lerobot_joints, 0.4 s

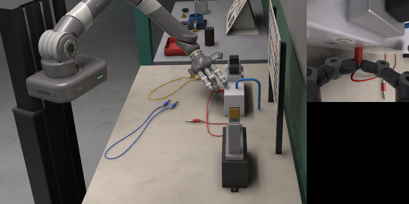R joints -91 62 -38 94 -40 44 135, 511 435 52, 70 -31 -64, 32 -67 67, 5, tips 0 -14 158, 30 96 176, 0 13 160, -30 101 174. Torso joints 798. Base. Camera 1384 -1234 962, -53 72 -45, 83 55 -8
{"j1.pos": -91.2, "j2.pos": 62.1, "j3.pos": -38.1, "j4.pos": 93.7, "j5.pos": -39.5, "j6.pos": 43.5, "j7.pos": 134.6, "grip.pos": 3, "thumb_x.pos": 0.0, "thumb_y.pos": -14.4, "thumb_z.pos": 157.6, "index_x.pos": 30.3, "index_y.pos": 96.3, "index_z.pos": 175.7, "middle_x.pos": 0.0, "middle_y.pos": 13.5, "middle_z.pos": 160.1, "ring_x.pos": -30.3, "ring_y.pos": 101.4, "ring_z.pos": 173.6, "t1.pos": 798.4, "forward.pos": 0.0, "left.pos": 0.0, "turn_left.pos": 0.0}

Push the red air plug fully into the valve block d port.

{"j1.pos": -91.6, "j2.pos": 61.8, "j3.pos": -38.3, "j4.pos": 94.3, "j5.pos": -39.6, "j6.pos": 43.2, "j7.pos": 134.9, "grip.pos": 0, "thumb_x.pos": 0.0, "thumb_y.pos": -11.0, "thumb_z.pos": 154.2, "index_x.pos": 30.3, "index_y.pos": 109.8, "index_z.pos": 167.6, "middle_x.pos": 0.0, "middle_y.pos": 3.7, "middle_z.pos": 153.3, "ring_x.pos": -30.3, "ring_y.pos": 111.6, "ring_z.pos": 166.7, "t1.pos": 798.4, "forward.pos": 0.0, "left.pos": 0.0, "turn_left.pos": 0.0}
